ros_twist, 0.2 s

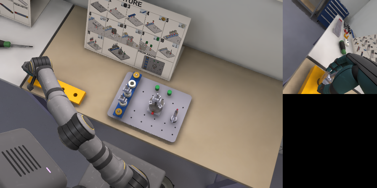R 278 562 52, 0 0 -100, 17 98 0, 33, tips 14 18 105, 18 63 106, 4 63 105. Base. Camera 9 -63 1126, 34 16 -93, 44 -90 1

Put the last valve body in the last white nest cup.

twist: {linear: {x: 0.000, y: 0.000, z: 0.000}, angular: {x: 0.00, y: 0.00, z: 0.00}}
gripper: {position: 0.016}
thumb: {thumb_x: 0.000, thumb_y: 0.000, thumb_z: 0.000}
index: {index_x: 0.000, index_y: 0.000, index_z: 0.000}
middle: {middle_x: 0.000, middle_y: 0.000, middle_z: 0.000}
cmd_vel: {linear: {x: 0.000, y: 0.000}, angular: {z: 0.00}}
